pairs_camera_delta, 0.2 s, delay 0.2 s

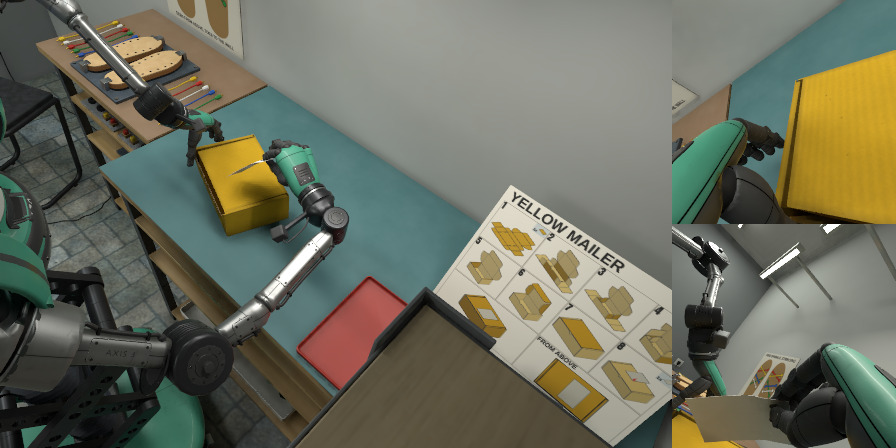R -140 -138 919, -55 -29 78, -17 -88 -45, 0, tips 15 40 123, 21 50 125, 4 50 125, -13 48 122, -28 49 109. L -333 -189 1111, -10 64 76, -51 63 -59, 94, tips 14 8 124, 21 -101 126, 4 -101 125, -12 -101 122, -28 -98 106. Base. Camera 826, 10 -64 -76

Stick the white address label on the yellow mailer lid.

R: position x=+0 y=+0 z=+0 thumb thumb_x=+2 thumb_y=+16 thumb_z=-6 index index_x=-1 index_y=-11 index_z=-5 middle middle_x=+0 middle_y=-5 middle_z=-3 ring ring_x=+0 ring_y=+0 ring_z=+0 little little_x=+0 little_y=+0 little_z=+0 | L: position x=+35 y=-19 z=+19 rotation rx=-0.8 ry=+6.2 rz=+7.0 grip=-1 thumb thumb_x=+0 thumb_y=-1 thumb_z=+0 index index_x=+0 index_y=+0 index_z=+0 middle middle_x=+0 middle_y=+0 middle_z=+0 ring ring_x=+0 ring_y=+0 ring_z=+0 little little_x=-1 little_y=-3 little_z=-2 | base forward=+0 left=+0 turn_left=+0.0
